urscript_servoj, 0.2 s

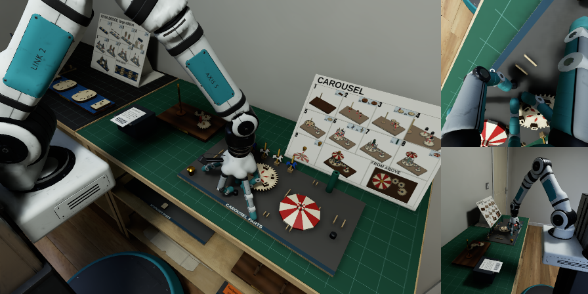R joints 40 32 116 0 32 -25, 420 -298 36, 0 0 -100, 97 -26 0, 25, tips 0 -20 132, 113 -37 129, 12 17 133, -12 16 133, -113 -37 129. Torso joints 684. Base. Camera -31 -570 644, 61 45 -65, 60 -80 1
servoj([0.6932, 0.5547, 2.0279, 0.0055, 0.5585, -0.4381])
rq_move(215)
set_thumb([0.000, -0.020, 0.132])
set_index([0.113, -0.037, 0.129])
set_middle([0.012, 0.017, 0.133])
set_ring([-0.012, 0.016, 0.133])
set_little([-0.113, -0.037, 0.129])
set_torso([0.684])
set_base([0.000, 0.000, 0.0000])

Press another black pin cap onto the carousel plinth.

servoj([0.6913, 0.5525, 2.0315, 0.0053, 0.5571, -0.4360])
rq_move(216)
set_index([0.114, -0.036, 0.129])
set_middle([0.012, 0.016, 0.133])
set_ring([-0.012, 0.017, 0.133])
set_little([-0.113, -0.036, 0.129])
set_base([0.000, 0.000, 0.0002])
